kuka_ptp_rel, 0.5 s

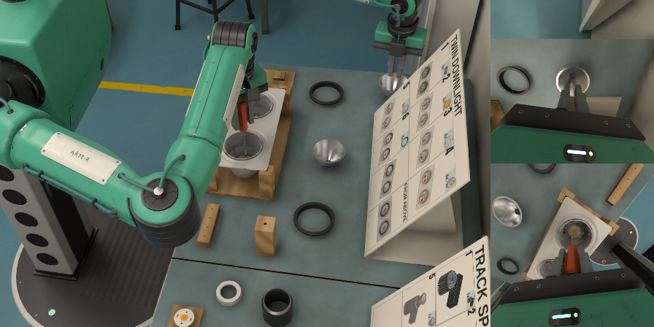R joints 86 24 -79 111 -91 100 -44, 490 -29 946, 1 0 -100, -75 -66 -1, 25. L joints 85 20 -80 42 -99 92 -78, 806 251 881, 0 0 -100, 98 -17 0, 9. Torso joints 557. Base. Camera 738 -957 1868, -18 65 -74, 98 19 -6

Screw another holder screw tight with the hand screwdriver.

R: PTP_REL {A1 -0.14, A2 0.08, A3 0.16, A4 -0.03, A5 0.07, A6 0.03, A7 8.38}
R: GRIP(0.0)
L: GRIP(9.8)
